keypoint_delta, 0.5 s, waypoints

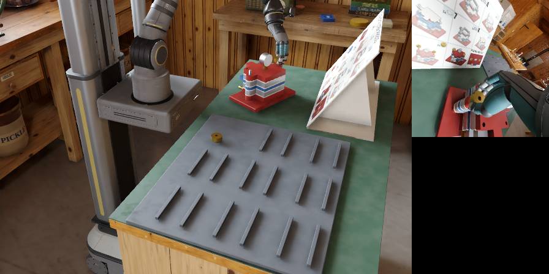R 247 533 1290, 1 100 0, 16 0 -99, 22, tips 13 22 104, 18 56 105, 3 58 105. Base. Camera 657, 0 55 84, 100 1 0

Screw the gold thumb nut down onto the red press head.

R502499500507501485488501514t503520494i499488495m501492497 B500500500
